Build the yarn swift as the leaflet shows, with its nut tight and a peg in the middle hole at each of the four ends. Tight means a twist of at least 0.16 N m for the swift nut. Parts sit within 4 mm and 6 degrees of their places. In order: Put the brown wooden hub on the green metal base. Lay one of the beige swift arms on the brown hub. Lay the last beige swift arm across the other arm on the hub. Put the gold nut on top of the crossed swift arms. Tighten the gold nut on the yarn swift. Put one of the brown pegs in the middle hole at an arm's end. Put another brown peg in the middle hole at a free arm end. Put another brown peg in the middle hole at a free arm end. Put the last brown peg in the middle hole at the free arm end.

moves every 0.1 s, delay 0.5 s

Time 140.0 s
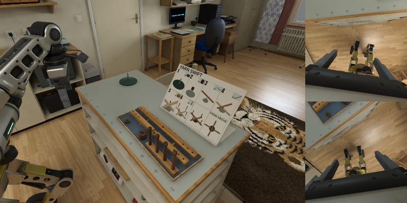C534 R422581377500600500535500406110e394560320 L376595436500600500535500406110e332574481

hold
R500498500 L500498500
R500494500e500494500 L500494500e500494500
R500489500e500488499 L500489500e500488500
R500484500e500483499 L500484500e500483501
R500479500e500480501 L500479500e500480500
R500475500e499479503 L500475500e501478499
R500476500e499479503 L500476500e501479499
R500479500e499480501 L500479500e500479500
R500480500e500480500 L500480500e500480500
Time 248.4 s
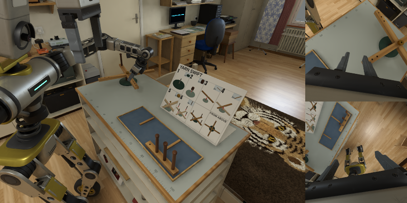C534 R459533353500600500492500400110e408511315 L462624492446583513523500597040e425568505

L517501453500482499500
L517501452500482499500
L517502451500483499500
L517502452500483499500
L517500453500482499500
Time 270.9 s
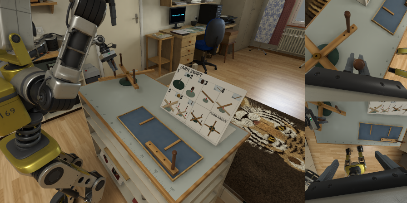C534 R445533452500600500581500442110e451512388 L428622527543587474448500415014e341568506

L495513504
L499509501
hold
hold
hold
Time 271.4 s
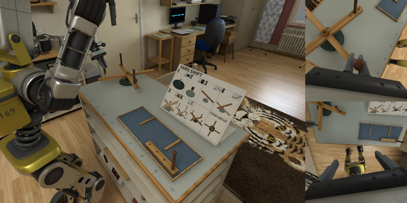C534 R444533452500600500581500442110e451512388 L410625541543586474448500415014e333571507

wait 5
L500501500
L499503501
L499505501
L500505500
L500505500
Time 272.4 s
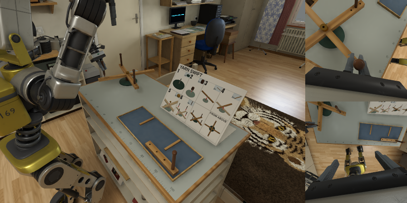C534 R444533452500600500581500442110e451512389 L409628541543587474448500415014e333572507

L500505500
L500505500
L500505500
L500505500
L500505500
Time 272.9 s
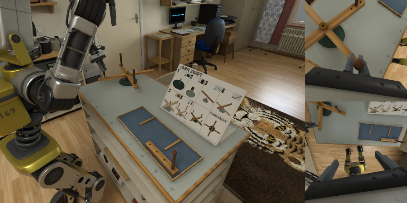C534 R444533452500600500581500442110e451512389 L409630542543587474448500415014e333574507

L500505500
L500506500
L500506500
L500504500
hold
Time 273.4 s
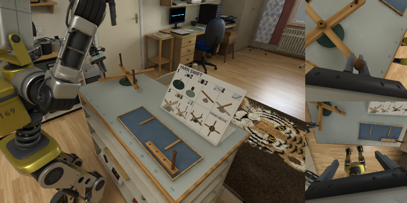C534 R444533452500600500581500442110e451512389 L409633542543587474448500415014e333575507

hold
hold
hold
hold
hold
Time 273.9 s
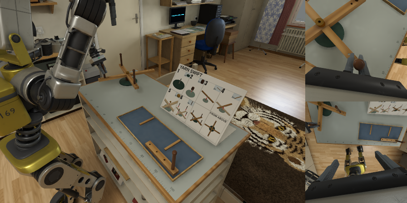C534 R444533452500600500581500442110e451512389 L409635542543587474448500415014e334576507

hold
hold
hold
hold
L500500500500500500522
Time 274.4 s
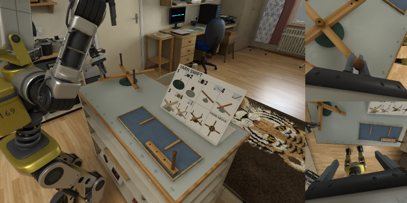C534 R444533452500600500581500442110e451512389 L409635542543587474448500415014e334576507

hold
hold
hold
L499498500
L497494501
L493486504
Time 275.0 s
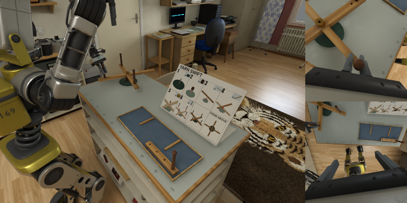C534 R444533452500600500581500442110e451512389 L409635542543587474448500415036e334576507

L488477507
L485469509
L484464510
L487463508
L494465504
L499472501
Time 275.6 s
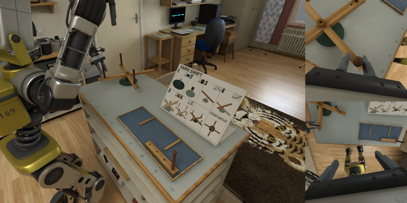C534 R445533452500600500581500442110e451512389 L407631543543587474448500415036e331573507

L501481500
L500491500
L500497500
hold
hold
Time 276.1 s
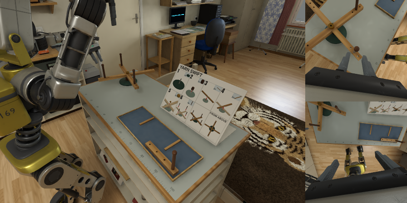C534 R444533452500600500581500442110e451512389 L400612546543587474448501415036e329565507

hold
L500500500 B500500496
B500500490
B500500483
B500500476
L501500500 B500500469
R501500499 B500500463
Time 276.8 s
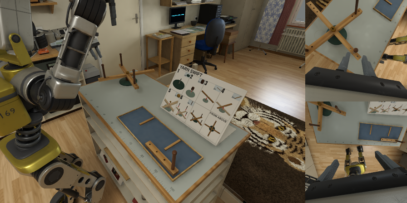C534 R445533452500600500581500442110e451512388 L401608546543587474447500415036e330564507

L501500499 B500500456
B500500450
B500500445
B500500441
L501500500 B500500436
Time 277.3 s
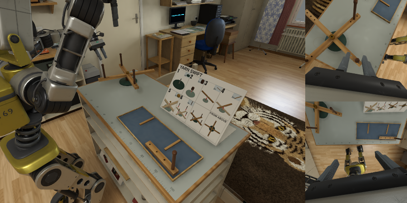C534 R451533443500600500575500434110e451512379 L417608542540587470439500421036e342564509

B500500431
B500500428
B500500425
B500500422
L500500499 B500500420
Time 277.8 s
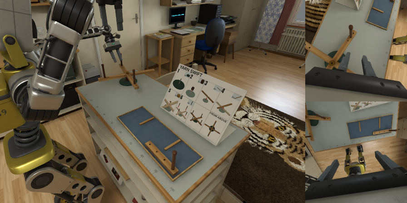C534 R459533426500600500561500420110e446512361 L445608529533587463425500434036e369564511

R500500499 B500500419
B500500418
B500500418
B500500419
B500500420
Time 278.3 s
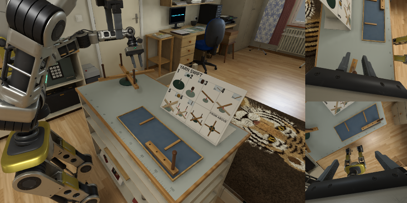C534 R466533394500600500532500405110e434512338 L485608496519587454408500461036e404564505

B500500421
B500500424
B500500427
B500500430
L500500501 B500500434
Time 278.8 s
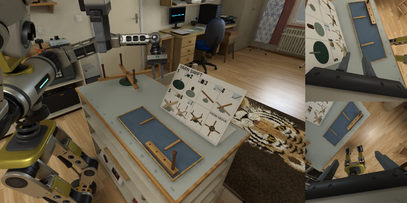C534 R463533365500600500504500400110e414512319 L510608458506587450401500489036e438564487

B500500438
R500500501 B500500443
B500500449
B500500455
L500500501 B500500461
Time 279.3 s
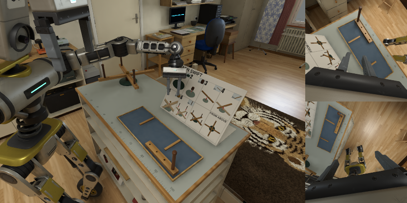C534 R451533338500600500476500403110e393512308 L523608414491587451402500518036e462564463

B500500467
B500500474
B500500480
R501500501 L500500501 B500500487
hold
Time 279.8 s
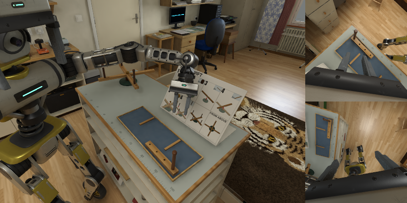C534 R439533322500600500457500410110e377512304 L525608381482587454407500537036e474564443

L501500501
hold
L500500500
hold
hold
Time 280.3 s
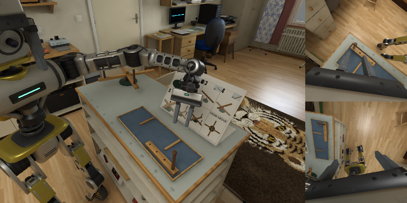C534 R434533317500600500450500414110e371512304 L524608369478587455410500544036e478564436

L499505498499500500504
L499511496499501501500
L499519495498502502500
L499527492496503502500
L498536489495504503500
L496540487495505503500
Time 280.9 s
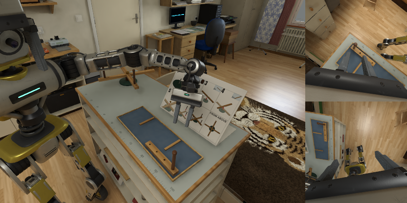C534 R434533317500600500450500414110e371512304 L524608369478587455410500544036e478565436

L495536488496504502500
L495528489497502502500
L495519491
L496511493
L498505496
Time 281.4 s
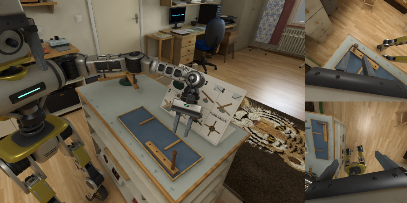C534 R434533317500600500450500414110e371512304 L523623365472582451413500549040e478575431

hold
hold
hold
hold
L499504497
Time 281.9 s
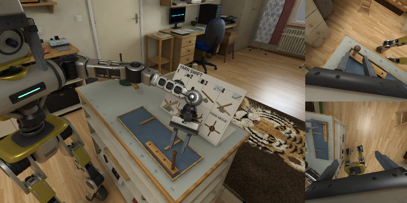C534 R434533317500600500450500414110e371512304 L520634360468580449415499552040e478581427

L496511493
L492520487
L490526484499501500500
L492523486
L495515491500500499500
L497507495
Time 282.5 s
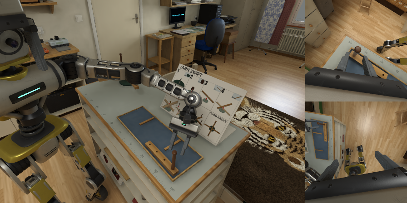C534 R434533317500600500450500414110e371512304 L520637358469580449414500552040e478582426

hold
hold
L501499501500500500460
hold
L500500500
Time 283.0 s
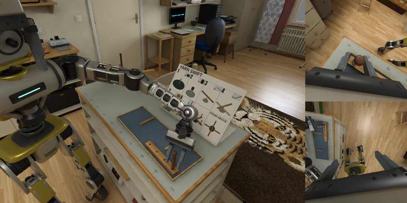C534 R434533317500600500450500414110e371512304 L516647352469580449415501552040e477587422

hold
hold
hold
L499494500
L499485501
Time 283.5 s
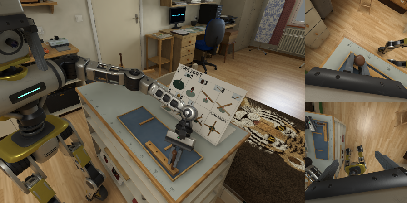C534 R434533317500600500450500414110e371512304 L516647352469580449415501552014e477587422

L499473502
L498465506500502501500
L497466519500507501500
L496473531500512500500
L494483541500515500500
L493492546500517501500
L493497548500518501500
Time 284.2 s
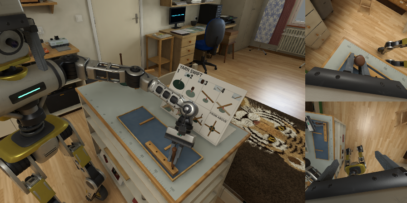C534 R434533317500600500450500414110e371512304 L516638353469580449415501553014e478581426

L493498549500518500500
L492499550500518500500
L492500549500518500500
L494501549500518500500
L494500549501519501500
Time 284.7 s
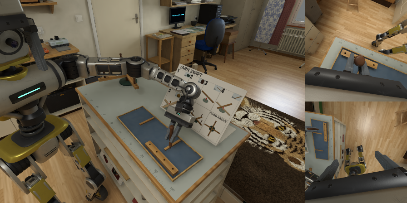C534 R434533317500600500450500414110e371512304 L513628373457580458431500572014e478577439

L494499550501518501500e496494517
L493498550500518500500
L493499550500518500500
L494500549501518500500
L495499548501518500500
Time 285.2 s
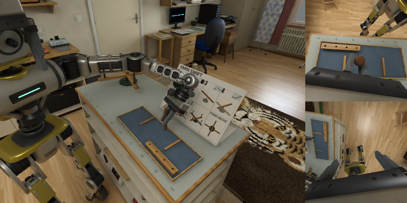C534 R434533317500600500450500414110e371512304 L508627400445580475460501592014e476576450

L495499548500518500500
Re500501500 L495499549500518500500e491490519
L495499550500518500500e489486519
L495498550500518500500e488488520
L495498549500518500500e487492520
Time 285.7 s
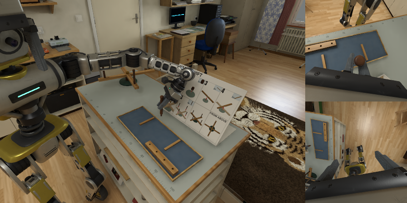C534 R434533317500600500450500414110e371511304 L504627428440580496494500600014e472574462

L496499549500518500500e486495520
L496500548501518500500e485500521
L496499548501518500500e484500521
L496498548500518500500e484502521
L497498548500517500500
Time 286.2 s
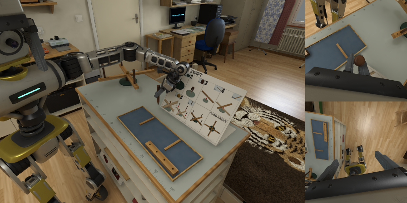C534 R434533317500600500450500414110e371512304 L501626456442580516528501596014e466568473

L496499549501518500500
L496499548501518500500
L497498547500518500500
L497498546500518500500
L497497547500518500500
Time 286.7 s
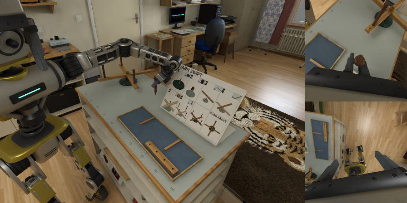C534 R434533317500600500450500414110e372512304 L498625482451580535559501581014e456569485

L498496548501518500500e476512515
L498497548501518500500
L498498548501518500500
L498498548500518500500
L497499548500518500500
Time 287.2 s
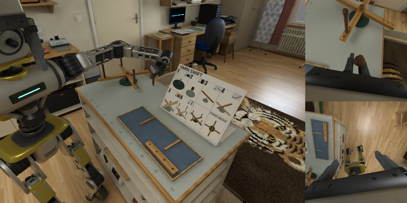C534 R434533317500600500450500414110e372512304 L496624509466580549583501556014e442578496

L497500548501518499500
L497500547501518499500e480508506
L498499547500518500500e484507504
L498500546500519500500e488505503
L498500545500519499500e490503502
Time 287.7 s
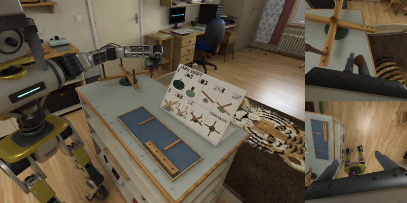C534 R434533317500600500450500414110e371512304 L494623536484580557597501525014e430583501

L498499544500518499500e495500501
L499499542501517499500e502498500
L500503535501515499500e507498500
L501508527500511499500e510498498
L501511517500507500500e509500497
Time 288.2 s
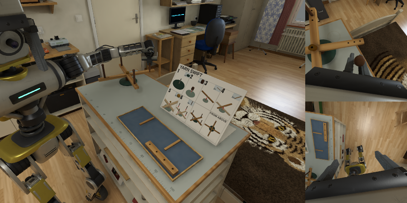C534 R434533317500600500450500414110e371512304 L492623562505580559600501491014e422586503

L501511507e505501498
L501507501
hold
hold
hold
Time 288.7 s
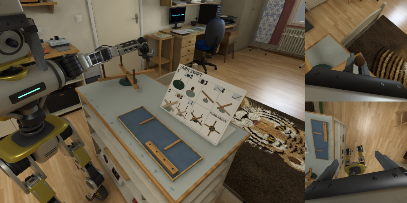C534 R434533317500600500450500414110e372513304 L490626581521580556594501465014e425586503

hold
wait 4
L500501499
L500502497
L500503497
L500503498
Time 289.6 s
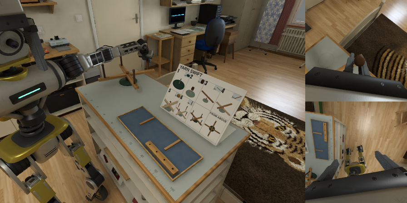C534 R434533317500600500450500414110e372512304 L490628582521580556593501464014e425586503

L501504499
L500505500
L500505500
L500504500
L500504500
L499505500
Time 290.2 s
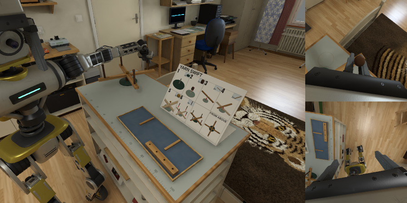C534 R434533317500600500450500414110e372512304 L490630581521580556593501464014e424587503

L499505500
L499505501
L500505501
hold
L500498500500500500500
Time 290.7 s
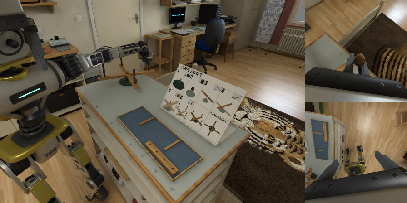C534 R434533317500600500450500414110e372512304 L491632581522580556593500464014e424587503

hold
hold
hold
hold
hold
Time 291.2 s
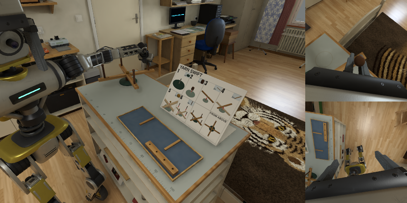C534 R434533317500600500450500414110e372512304 L490634581521580556593501464014e425587503

hold
hold
hold
L499502500
L499503500
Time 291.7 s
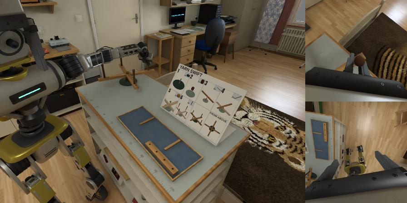C534 R434533317500600500450500414110e372512304 L490633581522580556593500464014e424587503

L500503500
hold
hold
L500500500500500500522
hold
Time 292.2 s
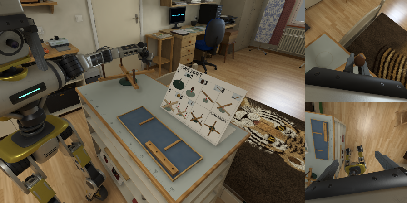C534 R434533317500600500450500414110e372512304 L490634581522580556593500464014e424588503

hold
hold
hold
L499498498
L498494495
